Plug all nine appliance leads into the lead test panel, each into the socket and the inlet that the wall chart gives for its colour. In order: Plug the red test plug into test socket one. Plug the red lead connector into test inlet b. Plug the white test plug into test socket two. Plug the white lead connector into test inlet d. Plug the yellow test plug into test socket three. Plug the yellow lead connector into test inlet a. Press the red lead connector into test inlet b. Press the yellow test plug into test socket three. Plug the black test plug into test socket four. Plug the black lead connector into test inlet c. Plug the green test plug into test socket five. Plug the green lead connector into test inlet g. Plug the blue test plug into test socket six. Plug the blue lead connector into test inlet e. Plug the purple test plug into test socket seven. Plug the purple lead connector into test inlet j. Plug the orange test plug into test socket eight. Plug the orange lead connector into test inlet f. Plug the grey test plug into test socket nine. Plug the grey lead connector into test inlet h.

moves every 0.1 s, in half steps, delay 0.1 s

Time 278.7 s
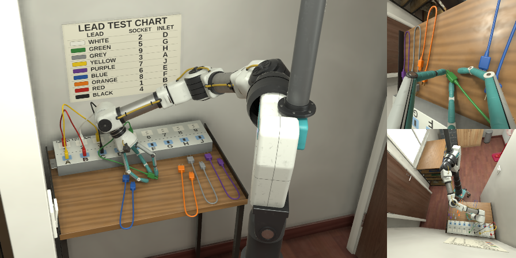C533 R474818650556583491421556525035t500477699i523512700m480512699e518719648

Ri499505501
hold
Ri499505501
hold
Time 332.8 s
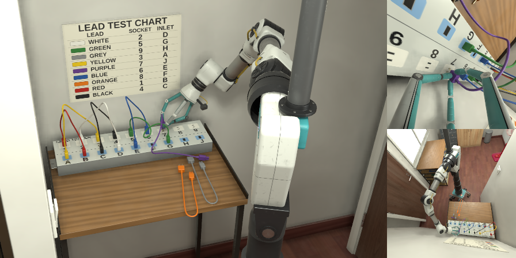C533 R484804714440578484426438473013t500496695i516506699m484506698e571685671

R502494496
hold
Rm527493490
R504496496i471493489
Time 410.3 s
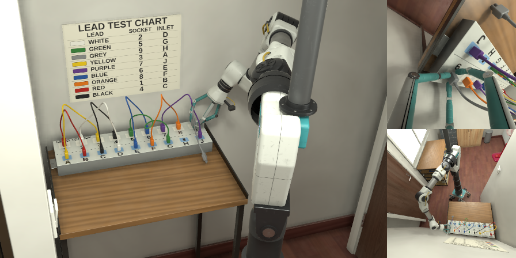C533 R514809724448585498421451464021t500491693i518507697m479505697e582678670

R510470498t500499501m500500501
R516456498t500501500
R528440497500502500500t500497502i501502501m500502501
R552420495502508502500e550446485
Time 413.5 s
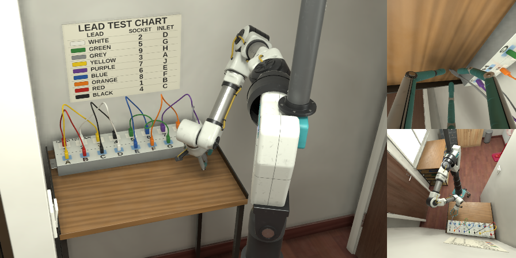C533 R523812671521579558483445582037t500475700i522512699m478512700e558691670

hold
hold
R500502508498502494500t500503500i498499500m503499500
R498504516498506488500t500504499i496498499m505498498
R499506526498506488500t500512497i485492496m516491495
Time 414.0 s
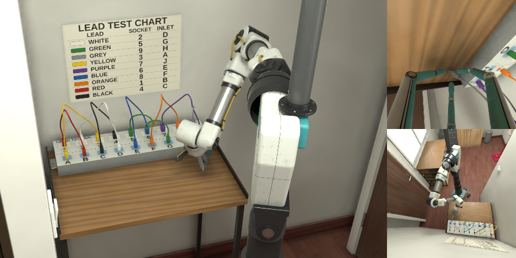C533 R523813671522579557483445582036t500476700i521512699m479512700e558691670

R501506528498504492500t500501500i499500500m501499500
R505506524t500508498i490495497m510494497
R506504516t500495502i506503503m493504503
Ri504503502
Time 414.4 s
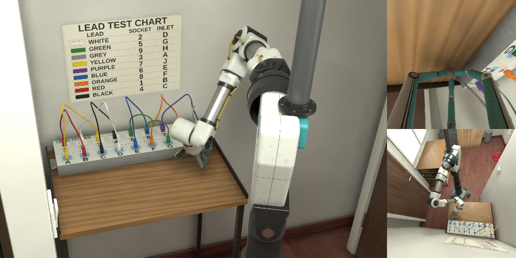C533 R523815676527578556482447583018t500483698i513508698m488507698e557692670

Ri506504502m493505502
Rt500499500i502501500m498502500
hold
hold
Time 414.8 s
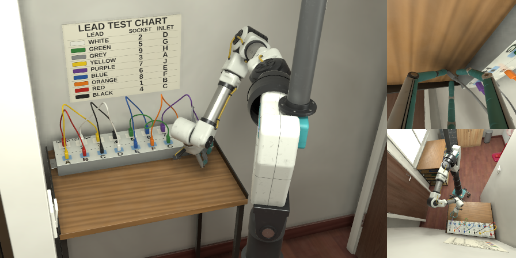C533 R523815677528578556482447583029t500479700i518511700m482511699e557692670

Rm500499500
hold
hold
R500500498t500504500i497498500m503499500
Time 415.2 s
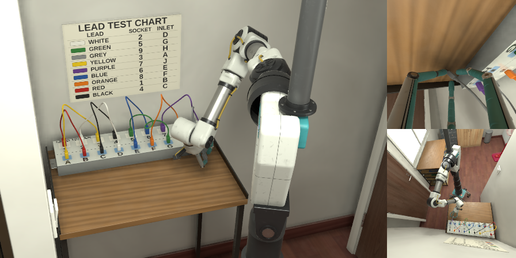C533 R524815677528578556482447583028t500480699i518510699m482510699e557692670

Rt500505500i496498500m504498500
Rt500505500i496498500m504498500
Rt500505500i496498500m504498500
R502498496t500505500i496498500m504498500
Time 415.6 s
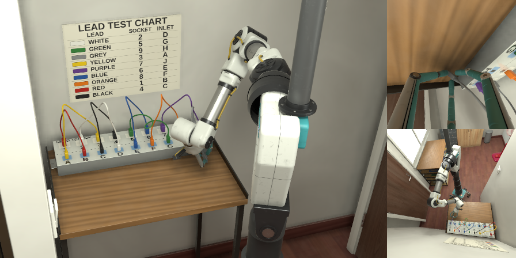C533 R523816677528578556482447583020t500485699i514508699m485508699e557692670

R500494494t500505500i496498500m504498500
R498484492500496504500t500505500i499500500m501500500
R496468494500492510500t500503499i494497498m506497498
R490442498500484520500t500509496i486492494m514492494
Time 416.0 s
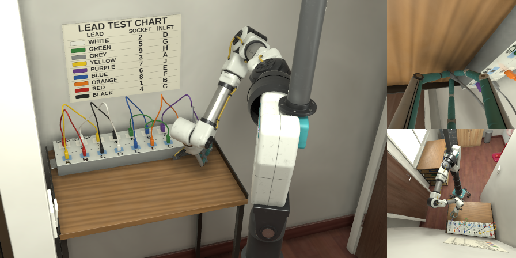C533 R523815677527579556482447583012t500490700i512507700m488507700e557692670

R478422503503474530500t500515493i477487490m522487490
R462416513503470536500t500516493i477488489m523488489
R449424527503468536500t500514494
R443446551503472534500t500513495i477489490m523489490
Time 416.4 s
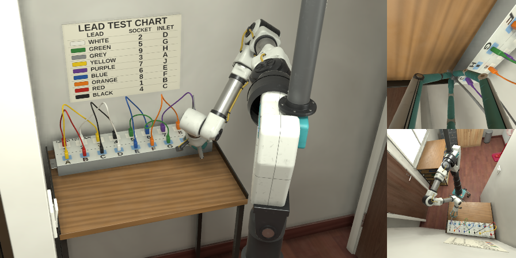C533 R519805677509581558480444581006t500494697i510505699m489505699e569684671

R446468569503474530500
R460488575501480522500t500512495
R474498569500486516500e532486493
R483504552500492510500e518496496
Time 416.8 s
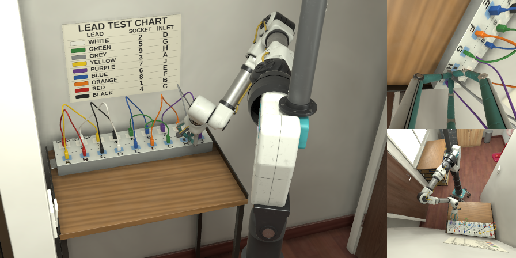C533 R508798687486580558478440577006t500495697i510505699m490504699e579678671

R487506538500494506500m524490490
R493504522
hold
Rt500511496i476490489
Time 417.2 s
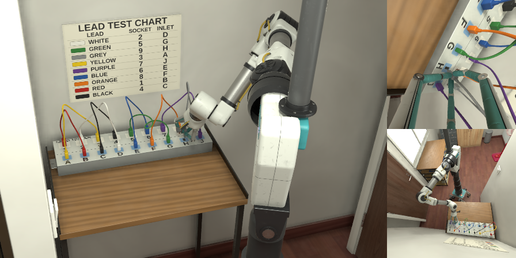C533 R505800695481580557477439576005t500495697i510505699m490505699e581677670

hold
hold
Rm525491489
R500500498498496498500
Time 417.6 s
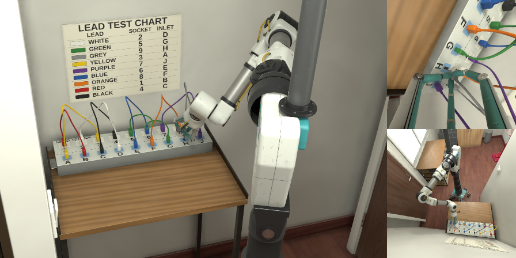C533 R505800695480580557477439576005t500495697i510505699m490505699e581677670

R500508498490490496500
R500510500488488494500
R502510500
R502506498
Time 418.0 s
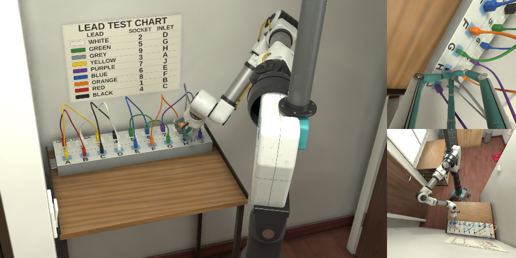C533 R504801695480582554473443577005t500495697i510505699m490505699e582677670

R502506496t500510496i475491489
R502506496
R502506498
R502506498
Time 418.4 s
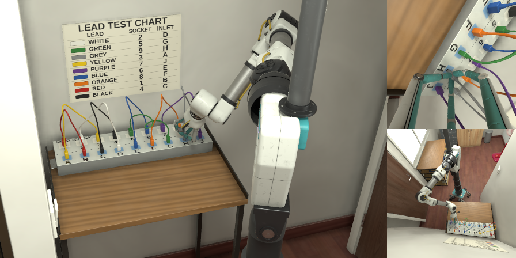C533 R504803695480583552471445578005t500495697i510505699m490505699e582677670

R502506498
R502508498t500510497i474491489m526492489
R500506498
hold
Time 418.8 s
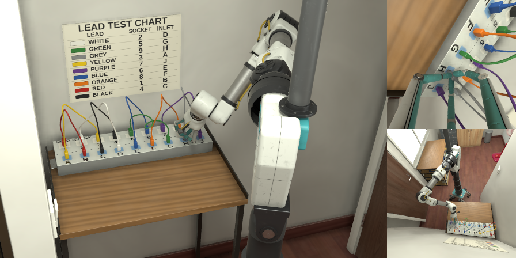C533 R505804695480583552471444578005t500495697i510505699m490505698e581677670

hold
hold
hold
Rt500508497
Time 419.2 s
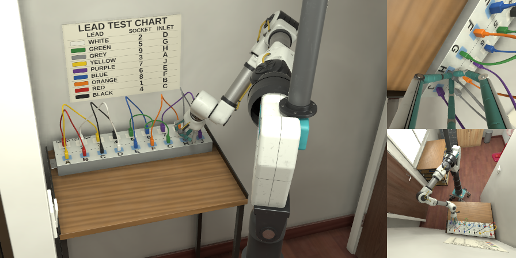C533 R505804695480583552471444578005t500496697i510506699m490506699e581677670

R502504502496500498500t500514494i467486483m534487483
R502506504490500496500t500515494i465485482m536486482
R500508506490500496500i464485481
R500510504492500496500m536486481
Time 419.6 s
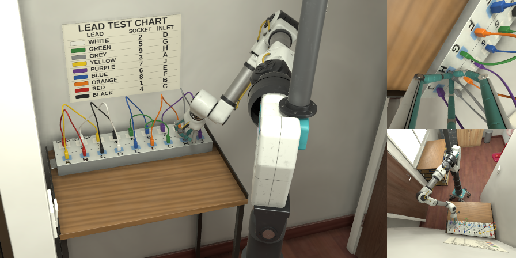C533 R505805695480585549471447579004t500497696i509506699m490506698e581677670

R500516502
R500520502
R500524502
R502526502t500513495m536486483
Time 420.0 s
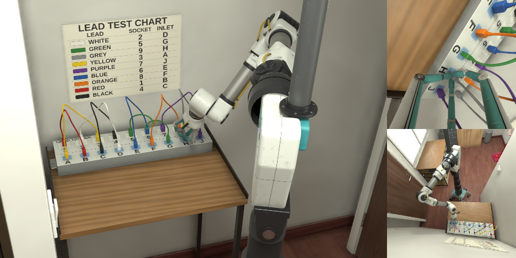C533 R504806695481586548470449580004t500497696i509506698m490506698e581677670

R500526502
R500528504t500518492i469481484m532481484
R500528504
hold
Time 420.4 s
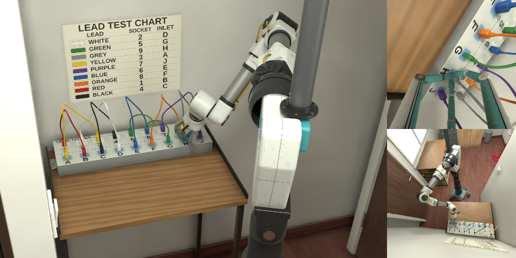C533 R505808694481586548470449580003t500502694i509506698m490505698e579678670

R498512510
R498500510
R496492510
R496488510
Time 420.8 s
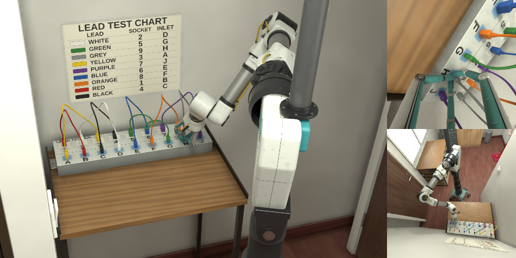C533 R505808694481586548470449581002t500502693i510504698m490503698e579679671

R496488508
Ri469486484m531487484
R498494506
R500498504
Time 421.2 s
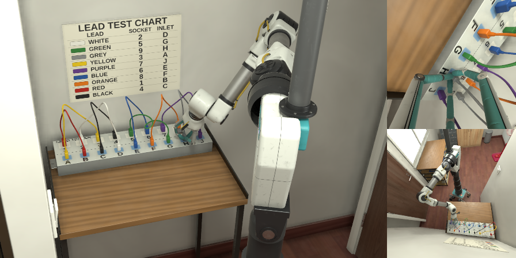C533 R505807695482587547470450581001t500500694i510502698m490501698e580678670

hold
hold
hold
Rt500508497i484493494m516494494
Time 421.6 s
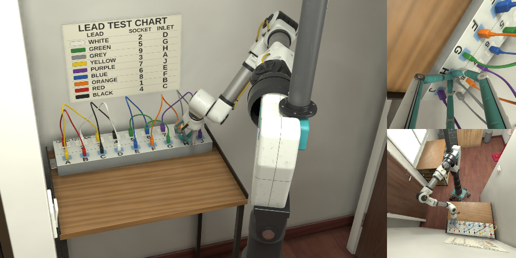C533 R505807695482586547470450581001t500500694i510503698m490501698e580678670

Rt500499500i500500501m500500501
Ri501500500m499500500
R500500504t500498500i501501499m499501499
R500500504t500498500i501501499m499501499
Rt500498501i502502500m498502500
Rt500487503i507506501m493507501
Rt500475504i511509501m489510501
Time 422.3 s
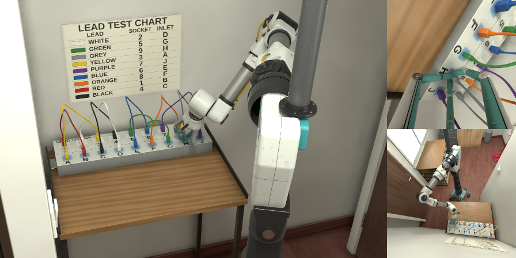C533 R504807695482586547470449581008t500496695i513504698m487503698e580678670

Rt500474504i510508501m491509501
Rt500483503
Rt500484503i502502500m498502500
Rt500484504m499501500
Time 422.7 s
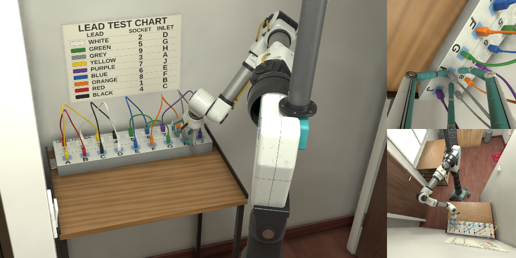C533 R504806696482586548470449581037t500480697i524513700m477513699e580678670

R502502492t500482504
R502500488t500481504
R504498482t500480504
R507494474t500479504
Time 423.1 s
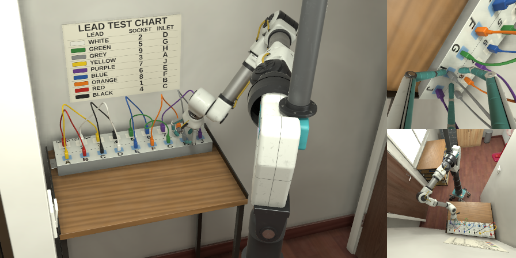C533 R504806696482586548470449580039t500478698i524514700m476514699e580677670

R511492462t500480504
R517490448t500482503
R522488429498500500500t500484502
R526478415498500498500t500504499
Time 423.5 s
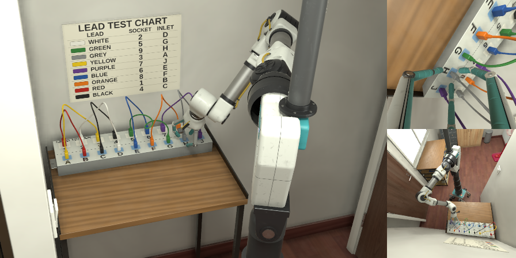C533 R506805691482586547470449581051t500460702i524514700m476514699e582677670

R534468403494502496500t500513498e524492495
R538464395488504490500t500513498
R538462395480504488500t500507499
R536462395474502487500
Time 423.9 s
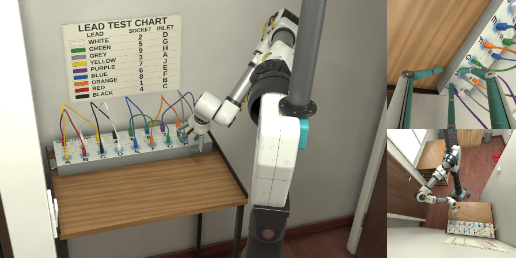C533 R511801677484588545470452582045t500469700i524514700m476514699e585675669

R534464407474500489500t500501500
R528470421478500491500
R521478446484500494500
R511488468490500496500
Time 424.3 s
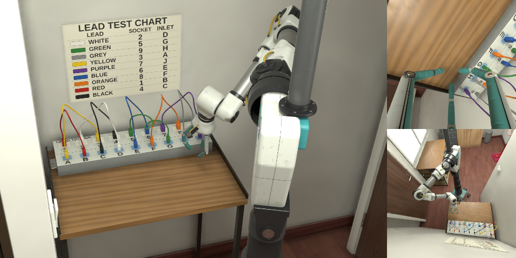C533 R517796661490594532467466588044t500471700i524514700m476514699e590672668

hold
hold
hold
hold
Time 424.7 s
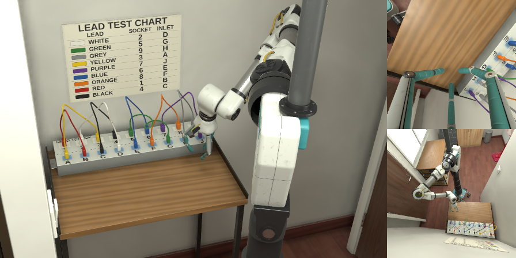C533 R519794656492596528467471590044t500471700i524514700m476514699e591671668

hold
hold
hold
hold
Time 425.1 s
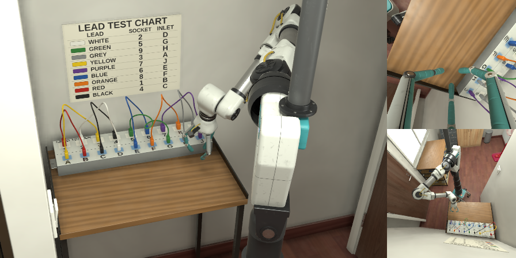C533 R519794657492596528467471590044t500471700i524514700m476514699e591671668

hold
hold
hold
hold
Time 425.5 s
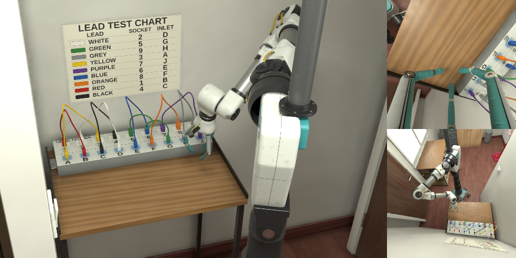C533 R519794657492596528467471590044t500471700i524514700m476514699e591671668

done
